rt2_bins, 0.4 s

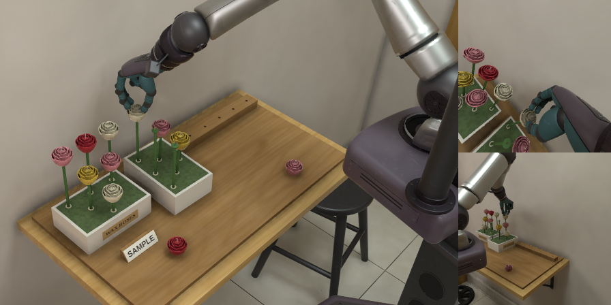R 516 425 1013, 1 1 -100, 87 50 1, 22, tips 15 29 124, 24 65 125, 6 67 125, -10 40 65, -21 39 59. Base. Camera -476 985 1848, 58 -49 -65, -59 -80 7

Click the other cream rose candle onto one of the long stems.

0 128 129 138 128 128 128 238 128 129 128 128 128 128 128 128 128 128 128 126 128 128 126 128 128 128
